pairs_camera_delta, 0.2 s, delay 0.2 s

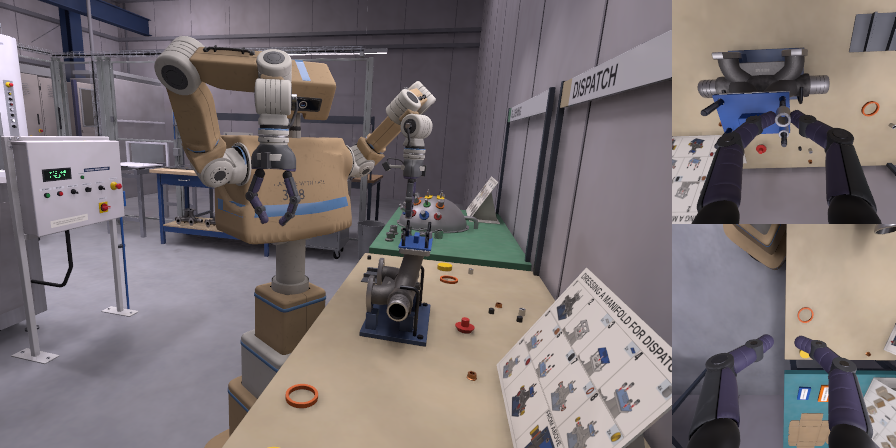R -127 -13 823, -3 98 22, 96 10 -28, 24, tips 0 -20 145, 0 20 146. L 209 -37 1155, -5 98 22, 26 -20 94, 13, tips 0 14 147, 0 -16 147. Base. Camera 523, 4 -98 -22

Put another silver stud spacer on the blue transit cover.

R: position x=+0 y=+0 z=+0 grip=+1 thumb thumb_x=+0 thumb_y=+0 thumb_z=+0 index index_x=+0 index_y=+0 index_z=+0 | L: position x=-1 y=+22 z=+4 grip=-13 thumb thumb_x=+0 thumb_y=-7 thumb_z=-2 index index_x=+0 index_y=+10 index_z=-3
